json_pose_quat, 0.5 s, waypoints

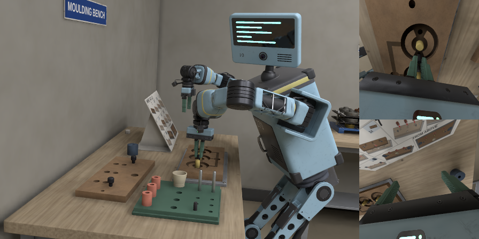R 421 -409 171, -1 1 -100, -37 -93 0, 110. L 435 109 55, 0 0 -100, 91 -42 0, 10. Base. Camera 742 1669 519, -13 -97 -19, -99 12 6
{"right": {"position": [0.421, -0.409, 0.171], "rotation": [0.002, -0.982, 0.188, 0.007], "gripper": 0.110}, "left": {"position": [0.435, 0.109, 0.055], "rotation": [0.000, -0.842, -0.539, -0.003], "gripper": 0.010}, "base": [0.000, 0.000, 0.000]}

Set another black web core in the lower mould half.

{"left": {"position": [0.435, 0.109, 0.047], "gripper": 0.000}}
